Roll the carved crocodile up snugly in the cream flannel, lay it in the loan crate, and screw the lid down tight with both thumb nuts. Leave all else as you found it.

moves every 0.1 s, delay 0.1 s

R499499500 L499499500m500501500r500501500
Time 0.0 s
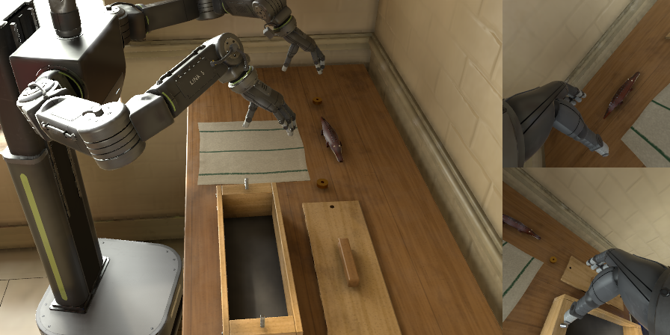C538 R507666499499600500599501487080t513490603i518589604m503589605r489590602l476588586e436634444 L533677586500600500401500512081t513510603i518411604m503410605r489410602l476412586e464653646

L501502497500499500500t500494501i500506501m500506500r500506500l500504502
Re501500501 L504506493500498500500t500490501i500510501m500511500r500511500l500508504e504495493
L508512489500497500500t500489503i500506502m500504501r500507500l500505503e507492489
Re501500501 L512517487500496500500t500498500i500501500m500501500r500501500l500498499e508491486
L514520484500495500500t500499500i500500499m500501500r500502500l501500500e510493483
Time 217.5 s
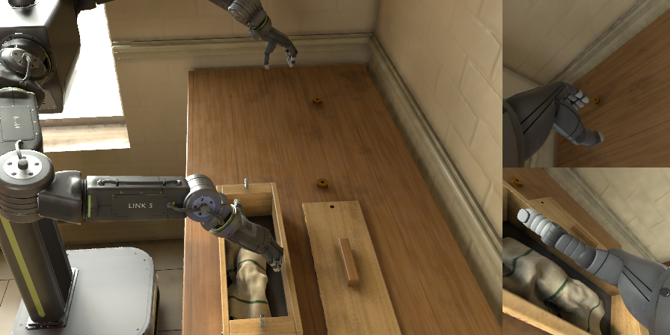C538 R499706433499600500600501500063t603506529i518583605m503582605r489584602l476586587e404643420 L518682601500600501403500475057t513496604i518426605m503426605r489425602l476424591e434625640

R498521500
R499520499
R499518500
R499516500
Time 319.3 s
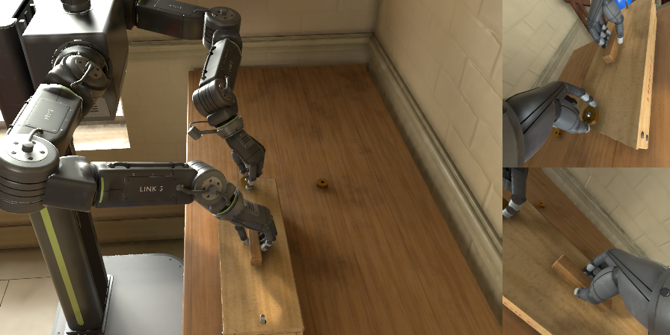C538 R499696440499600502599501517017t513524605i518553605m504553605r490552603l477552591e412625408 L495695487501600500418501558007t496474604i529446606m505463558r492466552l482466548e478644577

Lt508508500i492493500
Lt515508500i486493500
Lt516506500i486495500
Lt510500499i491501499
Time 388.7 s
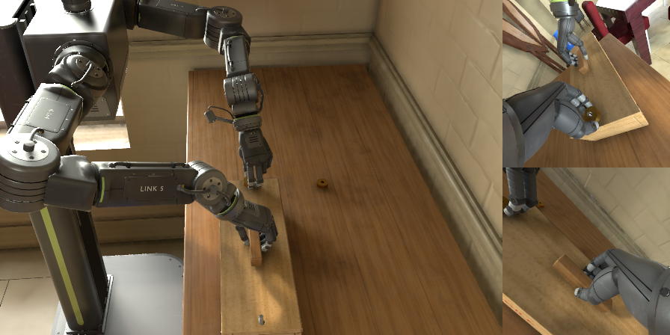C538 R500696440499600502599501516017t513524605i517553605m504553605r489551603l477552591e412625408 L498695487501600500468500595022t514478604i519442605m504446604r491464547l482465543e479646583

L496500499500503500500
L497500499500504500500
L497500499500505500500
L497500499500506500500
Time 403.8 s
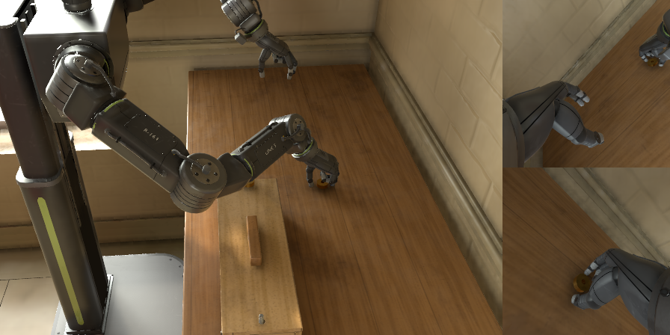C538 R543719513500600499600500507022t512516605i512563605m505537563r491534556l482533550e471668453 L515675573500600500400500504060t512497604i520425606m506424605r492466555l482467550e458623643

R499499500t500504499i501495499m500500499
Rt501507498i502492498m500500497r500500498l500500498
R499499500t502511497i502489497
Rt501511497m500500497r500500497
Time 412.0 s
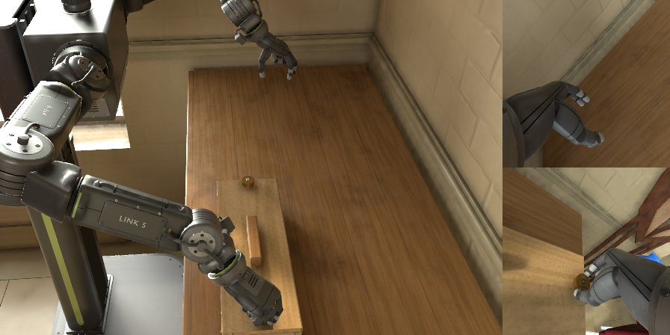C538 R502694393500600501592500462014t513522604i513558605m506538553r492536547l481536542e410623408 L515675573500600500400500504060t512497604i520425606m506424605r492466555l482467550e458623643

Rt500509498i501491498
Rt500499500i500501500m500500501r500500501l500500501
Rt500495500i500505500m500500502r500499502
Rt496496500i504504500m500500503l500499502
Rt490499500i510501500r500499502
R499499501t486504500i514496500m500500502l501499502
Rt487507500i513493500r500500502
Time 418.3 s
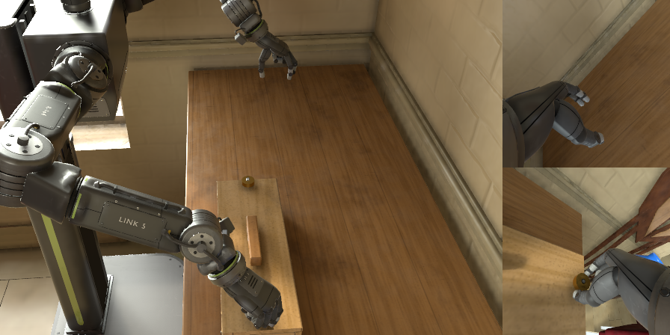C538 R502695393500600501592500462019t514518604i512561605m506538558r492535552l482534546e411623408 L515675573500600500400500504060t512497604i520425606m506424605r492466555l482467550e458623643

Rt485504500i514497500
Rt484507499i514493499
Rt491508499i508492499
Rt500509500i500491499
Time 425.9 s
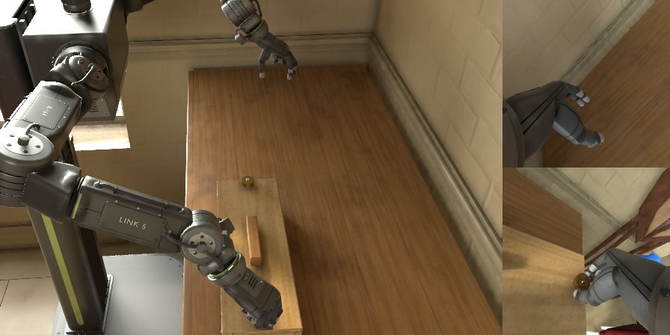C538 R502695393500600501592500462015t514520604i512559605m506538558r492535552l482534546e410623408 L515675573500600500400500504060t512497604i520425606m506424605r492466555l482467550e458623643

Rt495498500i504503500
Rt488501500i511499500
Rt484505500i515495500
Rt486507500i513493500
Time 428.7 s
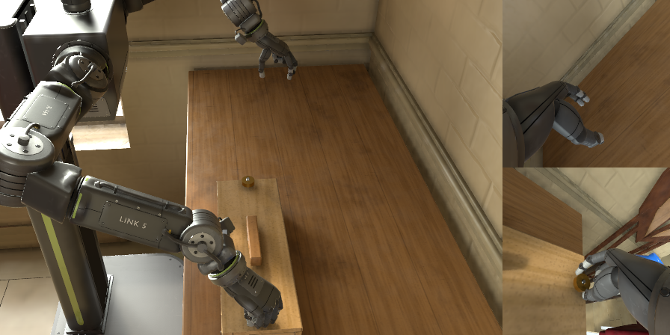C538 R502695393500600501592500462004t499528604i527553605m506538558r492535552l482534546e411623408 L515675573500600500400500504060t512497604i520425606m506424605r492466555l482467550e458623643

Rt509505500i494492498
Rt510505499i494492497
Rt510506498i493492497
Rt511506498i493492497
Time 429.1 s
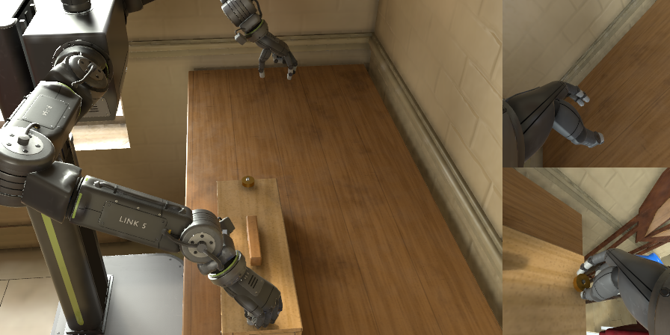C538 R502695393500600501592500462008t503526604i524555606m506538558r492535552l482534546e411623408 L515675573500600500400500504060t512497604i520425606m506424605r492466555l482467550e458623643

Rt511507497i492491497
Rt511509497i493491497
Rt509510497i495490497
Rt507511497
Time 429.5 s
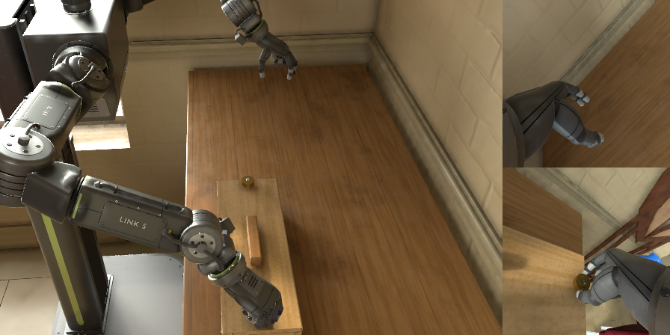C538 R502695393500600501592500462013t511522604i515557605m506538558r492535552l482534546e410623408 L515675573500600500400500504060t512497604i520425606m506424605r492466555l482467550e458623643

Rt502498500i498502500
Rt502495500i499504500
Rt500495500i500504500
R499499501t494498500i506502500
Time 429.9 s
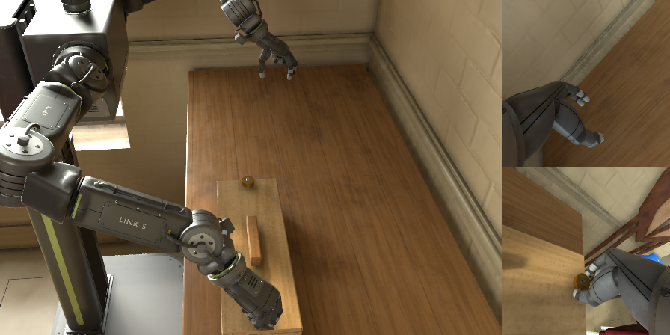C538 R502695393500600501592500462017t515519604i512560605m506538558r492535552l482534546e410623408 L515675573500600500400500504060t512497604i520425606m506424605r492466555l482467550e458623643

Rt487502500i512498500
Rt483506500i515494500
Rt488508500i511492500
Rt496509499i503492499
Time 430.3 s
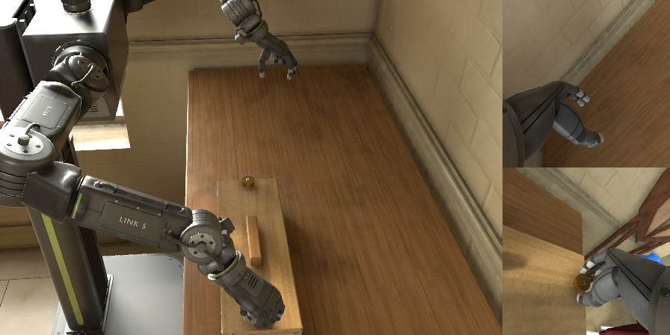C538 R502695393500600501592500462015t500521605i526558606m506538558r492535552l482534546e411623408 L515675573500600500400500504060t512497604i520425606m506424605r492466555l482467550e458623643

Rt504511499i496490498
Rt508511499i493489498
Rt509506500i495492498
Ri495492498
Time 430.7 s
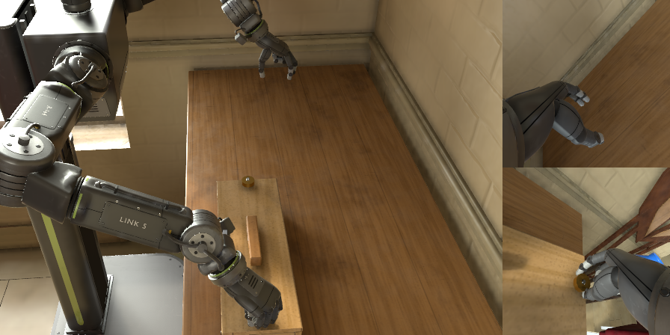C538 R502695393500600501592500462004t500528604i526552606m506538558r492535552l482534546e411623408 L515675573500600500400500504060t512497604i520425606m506424605r492466555l482467550e458623643

Rt509505499i494493497
Rt510505499i493493497
Rt511505498i493493497
Rt511506498i492492497
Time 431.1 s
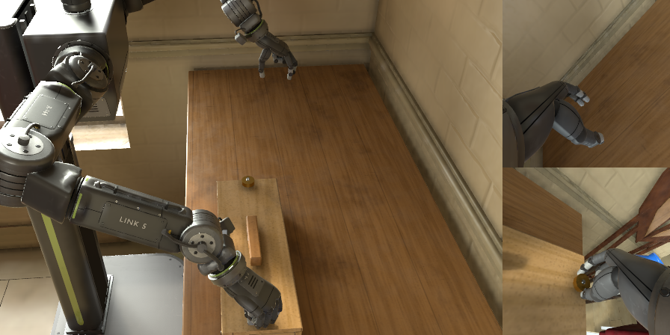C538 R502695393500600501592500462009t504525604i522555606m506538558r492535552l482534546e411623408 L515675573500600500400500504060t512497604i520425606m506424605r492466555l482467550e458623643

Rt511508497i493491497
Rt510509497i494490497
Rt508511497
Rt504500500i498501500
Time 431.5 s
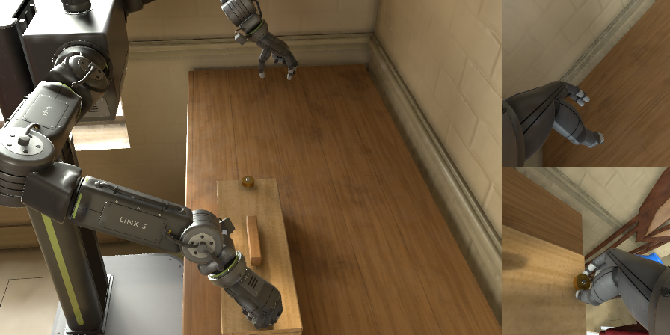C538 R502695393500600501592500462013t513522604i513557605m506538558r492535552l482534546e411623408 L515675573500600500400500504060t512497604i520425606m506424605r492466555l482467550e458623643

Rt502497500i499504500
Rt501496500i499505500
Rt497497499i503503499
Rt490500500i510500500
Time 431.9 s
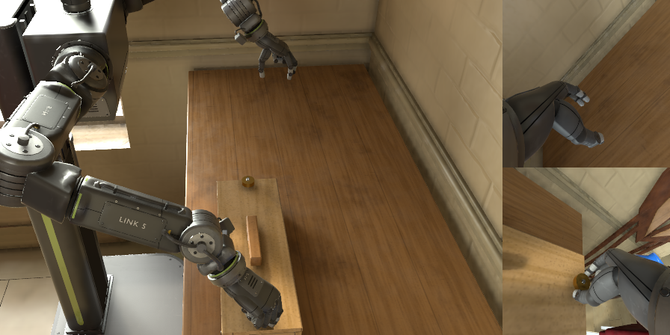C538 R502695393500600501592500462019t514518604i512562605m506538558r492535552l482534546e411623408 L515675573500600500400500504060t512497604i520425606m506424605r492466555l482467550e458623643

Rt485504500i515495500
Rt485507500i514493500
Rt493508499i507492499
Rt501510500i498491499
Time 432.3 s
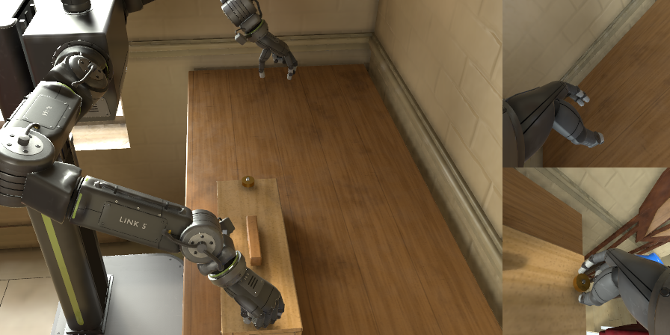C538 R502695393500600501592500462012t498522604i528557605m506538558r492535552l482534546e411623408 L515675573500600500400500504060t512497604i520425606m506424605r492466555l482467550e458623643

Rt508511499i494489498
Rt509507500i493491498
hold
Rt508506499i494492497
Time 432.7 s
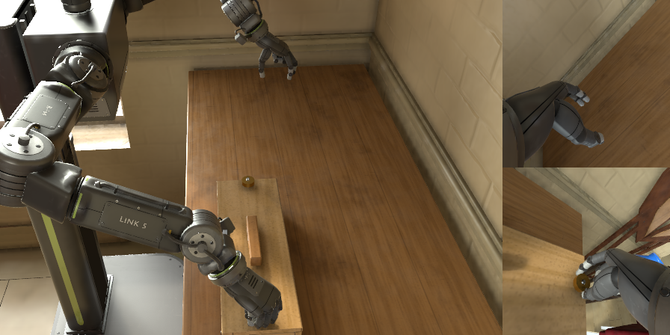C538 R502695393500600501592500462005t500527604i526553605m506538558r492535552l482534546e411623408 L515675573500600500400500504060t512497604i520425606m506424605r492466555l482467550e458623643

Rt509506498i494493497
Rt511506498i494493497
Rt512507498i493492497
Rt512508497i493492497
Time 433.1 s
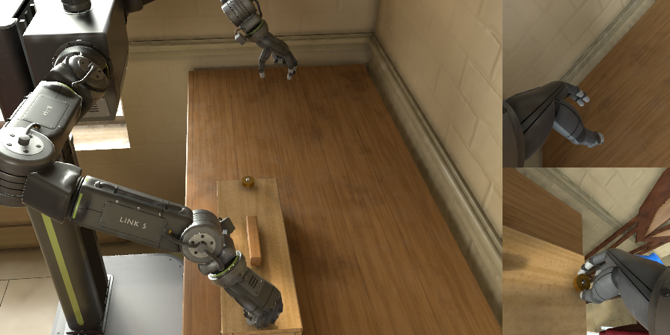C538 R502695393500600501592500462011t505524604i521556605m506538558r492535552l482534546e411623408 L515675573500600500400500504060t512497604i520425606m506424605r492466555l482467550e458623643

Rt511509497i494491497
Ri496490497
Rt505500500i497500500
Rt503498500i498502500
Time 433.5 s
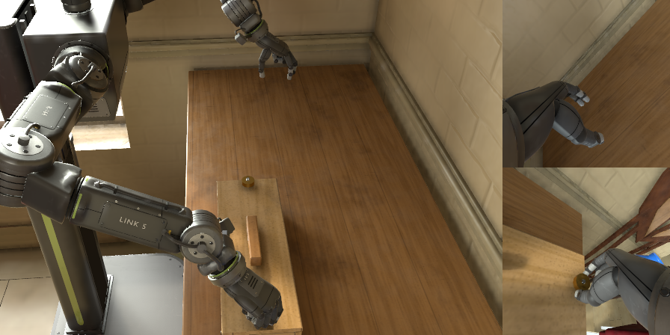C538 R502695393500600501592500462015t513521604i513558605m506538558r492535552l482534546e411623408 L515675573500600500400500504060t512497604i520425606m506424605r492466555l482467550e458623643

Rt502496500i498504500
Rt499497500i500503500
Rt493499500i507501500
Rt486503500i513497500
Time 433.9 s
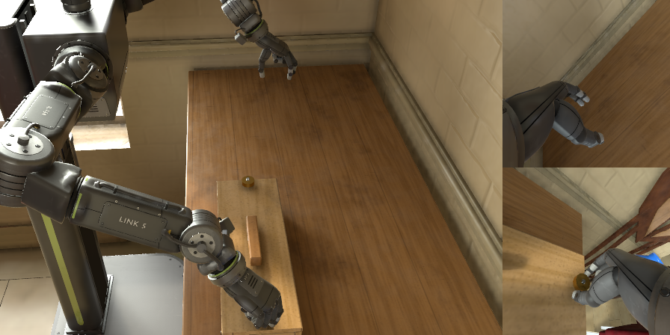C538 R502695393500600501592500462020t514517604i512561605m506538558r492535552l482534546e411623408 L515675573500600500400500504060t512497604i520425606m506424605r492466555l482467550e458623643

Rt484507500i515494500
Rt489508499i510493499
Rt498509499i502492499
Rt506511499i496490498
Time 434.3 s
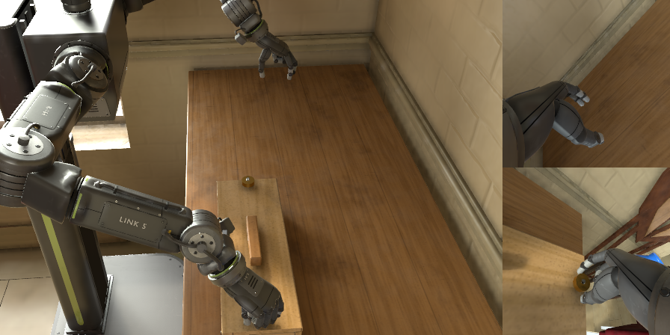C538 R502695393500600501592500462008t497525604i528554605m506538558r492535552l482534546e411623408 L515675573500600500400500504060t512497604i520425606m506424605r492466555l482467550e458623643

Rt508511499i493489498
Rt509506500i494491498
Ri494492498
Rt509506499i494492497
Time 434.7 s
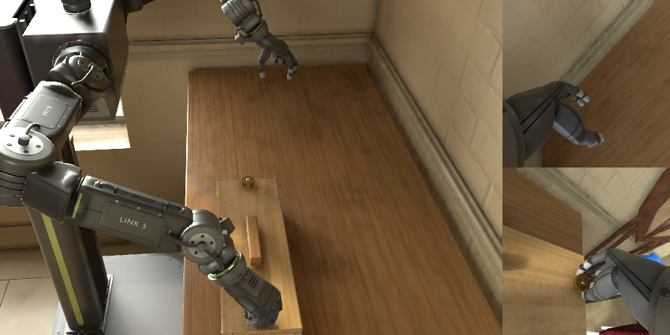C538 R502695393500600501592500462006t500527604i526553606m506538558r492535552l482534546e411623408 L515675573500600500400500504060t512497604i520425606m506424605r492466555l482467550e458623643

Rt510506498i493492497
Rt512506498i493492497
Rt512507498i493492497
Rt512509497i494491497
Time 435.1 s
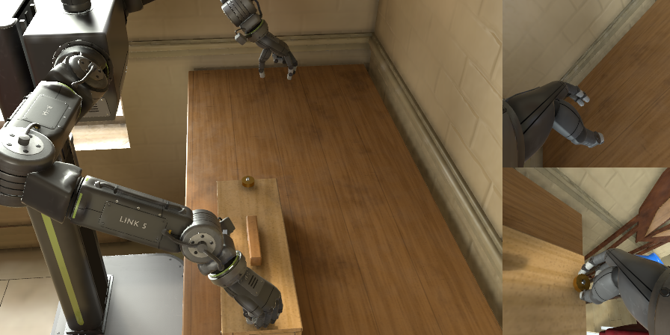C538 R502695393500600501592500462012t506523604i519557606m506538558r492535552l482534546e411623408 L515675573500600500400500504060t512497604i520425606m506424605r492466555l482467550e458623643

Rt510510497i495490497
Rt508511497
Rt504499500i497501500
Rt503496500i499504500
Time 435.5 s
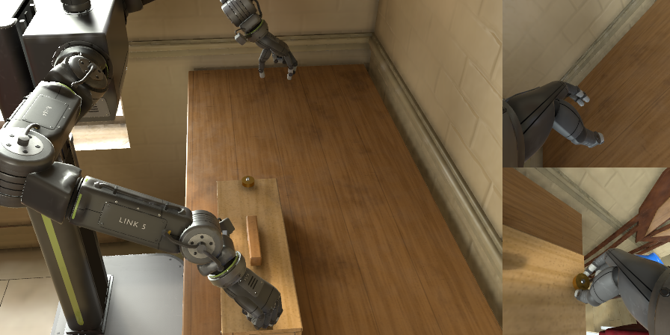C538 R502695393500600501592500462014t513522604i513558605m506538558r492535552l482534546e410623408 L515675573500600500400500504060t512497604i520425606m506424605r492466555l482467550e458623643

Rt502496500i499504500
Rt496497500i504502500
Rt488501500i511499500
Rt484505500i515495500
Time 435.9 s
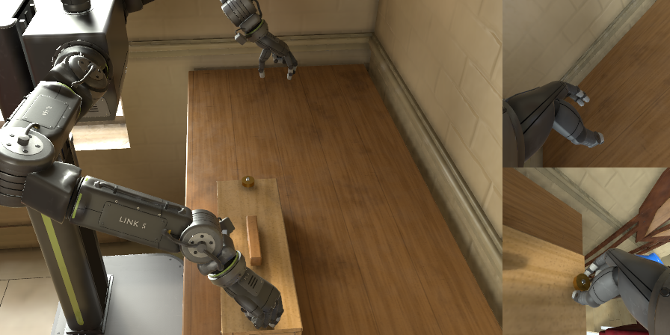C538 R502695393500600501592500462020t512517604i514562606m506538558r492535552l482534546e411623408 L515675573500600500400500504060t512497604i520425606m506424605r492466555l482467550e458623643

Rt486508499i513493499
Rt494509499i505492499
R499499501t503510499i498490498
Rt508511500i493489498
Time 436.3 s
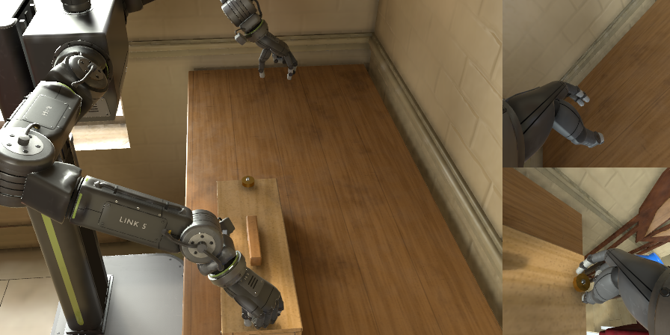C538 R502695393500600501592500462008t497526604i529554605m506538558r492535552l482534546e411623408 L515675573500600500400500504060t512497604i520425606m506424605r492466555l482467550e458623643

Rt510507500
Ri494492498
Rt509505499i494492497
Rt510505499i493492497
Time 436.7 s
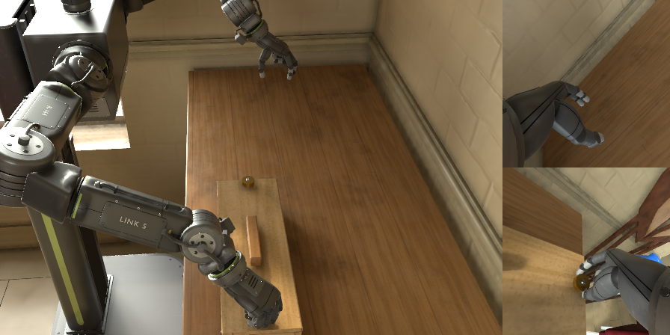C538 R502695393500600501592500462006t500528604i526554606m506538558r492535552l482534546e411623408 L515675573500600500400500504060t512497604i520425606m506424605r492466555l482467550e458623643

Rt511505498i493492497
Rt512506498i493491497
Rt512507498i494491497
Rt511509498i494490497
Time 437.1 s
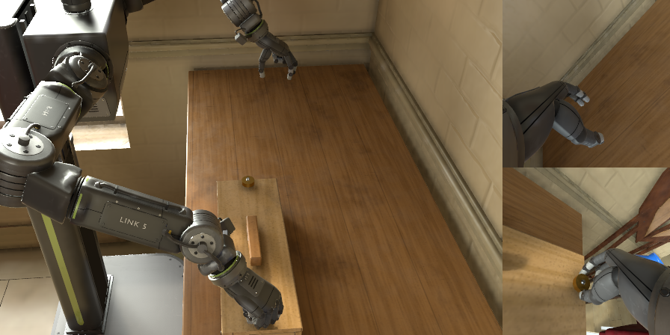C538 R502695393500600501592500462011t506523604i518557606m506538558r492535552l482534546e411623408 L515675573500600500400500504060t512497604i520425606m506424605r492466555l482467550e458623643

Rt509510497
Rt505499500i497500500
Rt504497500i499503500
Rt503495500i499504500
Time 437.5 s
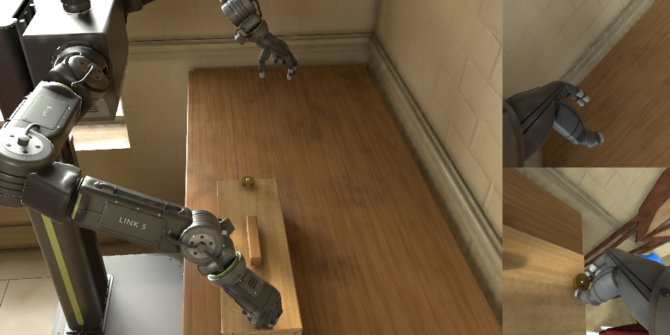C538 R502695393500600501592500462015t513520604i512559606m506538558r492535552l482534546e411623408 L515675573500600500400500504060t512497604i520425606m506424605r492466555l482467550e458623643

Rt499496500i502503500
Rt491499500i508500500
Rt485504500i514496500
Rt485507499i515493499
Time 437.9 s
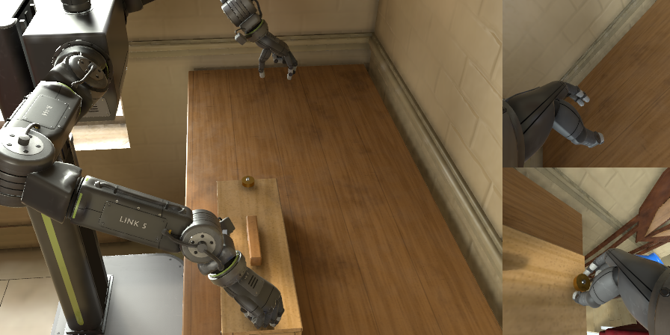C538 R502695393500600501592500462019t506518605i520561606m506538558r492535552l482534546e411623408 L515675573500600500400500504060t512497604i520425606m506424605r492466555l482467550e458623643

Rt492508499i509492499
Rt500509500i501491499
Rt506511499i494490498
Rt508511499i493489497
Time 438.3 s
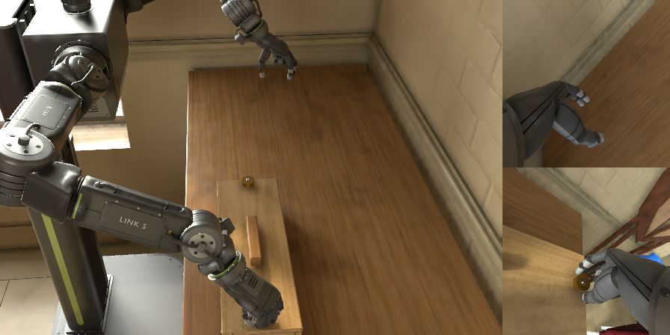C538 R502695393500600501592500462006t499527604i528553605m506538558r492535552l482534546e411623408 L515675573500600500400500504060t512497604i520425606m506424605r492466555l482467550e458623643

Rt509506500i494492498
Rt509505500i494492498
Rt510505499
Rt510506498i493492497
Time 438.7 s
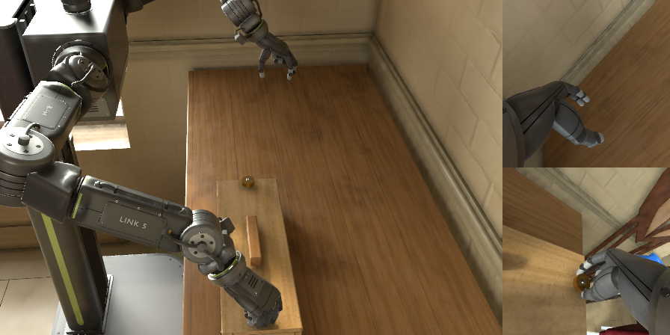C538 R502695393500600501592500462007t502526604i525554606m506538558r492535552l482534546e411623408 L515675573500600500400500504060t512497604i520425606m506424605r492466555l482467550e458623643

Rt510507498i492492497
Rt511508497i492492496
Rt510509497i493491497
Rt509510497
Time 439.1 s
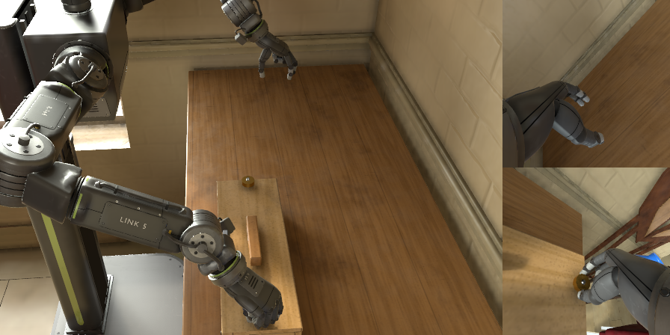C538 R502695393500600501592500462012t509523604i517557605m506538558r492535552l482534546e411623408 L515675573500600500400500504060t512497604i520425606m506424605r492466555l482467550e458623643

Rt507511497
Rt503498500i498501500
Rt502495500i499504500
Rt500495500
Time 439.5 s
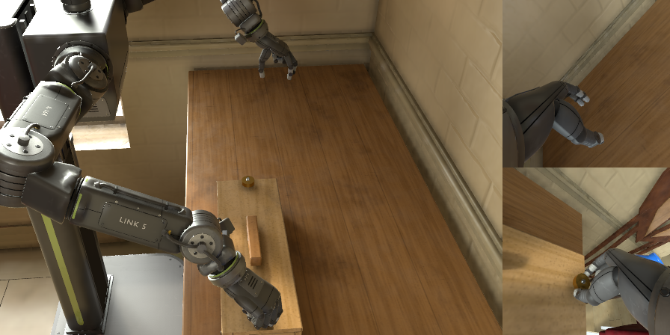C538 R502695393500600501592500462016t514520604i512559605m506538558r492535552l482534546e411623408 L515675573500600500400500504060t512497604i520425606m506424605r492466555l482467550e458623643

Rt493498500i505502500
Rt487502500i512498500
Rt483506500i515494500
Rt488508500i511493500
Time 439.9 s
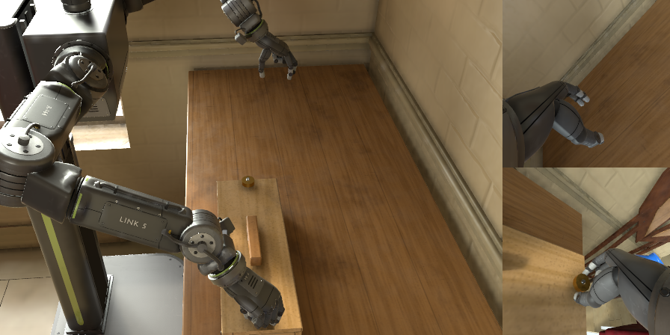C538 R502695393500600501592500462018t505518605i521560605m506538558r492535552l482534546e411623408 L515675573500600500400500504060t512497604i520425606m506424605r492466555l482467550e458623643

Rt497509499i504492499
Rt505511499i497490498
Rt509511498i494489497
Rt508506500i494492498
